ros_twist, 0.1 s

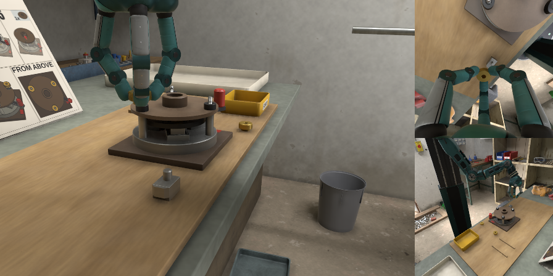R 350 397 147, 0 0 -100, -93 -37 0, 22, tips 0 -19 152, 16 9 152, -18 10 152. Base. Camera 21 681 237, 58 -74 -34, -78 -62 2

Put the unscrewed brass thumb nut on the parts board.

twist: {linear: {x: -0.146, y: 0.119, z: -0.064}, angular: {x: -0.01, y: -0.06, z: -0.37}}
gripper: {position: 0.007}
thumb: {thumb_x: 0.000, thumb_y: 0.000, thumb_z: 0.000}
index: {index_x: 0.000, index_y: 0.000, index_z: 0.000}
middle: {middle_x: 0.000, middle_y: 0.000, middle_z: 0.000}
cmd_vel: {linear: {x: 0.000, y: 0.000}, angular: {z: 0.00}}
